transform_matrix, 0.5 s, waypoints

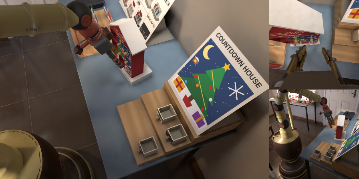R 592 213 974, 37 6 -93, 15 -99 0, 61. Base. Camera 474 -325 1639, 18 48 -86, 94 -35 0
matrix: 0.917 0.155 0.367 0.592 0.144 -0.988 0.056 0.213 0.371 0.001 -0.929 0.974; gripper: 0.061
base: 0.000 0.000 0.000

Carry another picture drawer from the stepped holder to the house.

matrix: 0.921 0.130 0.368 0.567 0.121 -0.991 0.048 0.019 0.371 0.001 -0.929 0.939
